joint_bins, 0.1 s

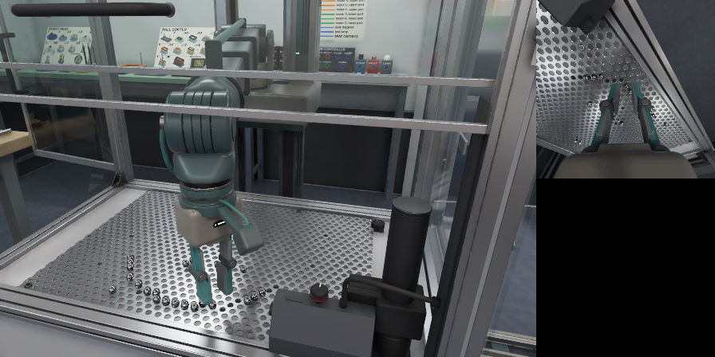R joints -16 88 181 181 0 -87 -38, 841 223 45, 0 0 -100, 81 -59 0, 19. Torso joints 614. Camera 1221 408 382, -88 -25 -39, -27 96 0

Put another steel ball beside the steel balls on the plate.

128 127 128 128 128 129 128 50 128
